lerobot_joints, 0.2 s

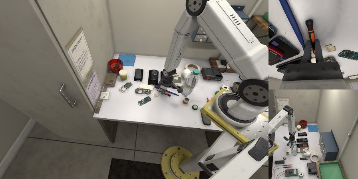R joints 4 58 120 2 2 -27, 433 -25 12, 0 0 -100, -35 94 0, 9. Camera 168 433 679, 48 -38 -79, -62 -78 0
{"j1.pos": 4.5, "j2.pos": 58.0, "j3.pos": 120.2, "j4.pos": 1.7, "j5.pos": 1.7, "j6.pos": -26.6, "grip.pos": 13}

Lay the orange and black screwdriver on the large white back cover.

{"j1.pos": 4.4, "j2.pos": 57.1, "j3.pos": 120.7, "j4.pos": -0.8, "j5.pos": 1.9, "j6.pos": -23.9, "grip.pos": 0}
